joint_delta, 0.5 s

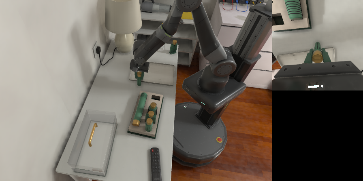R joints 35 43 100 0 37 -76, 380 -303 74, -1 0 -100, 67 -75 0, 28. Torso joints 445. Base. Camera 866 370 945, -36 -52 -77, -83 56 1

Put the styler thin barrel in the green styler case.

R500492499500509500472
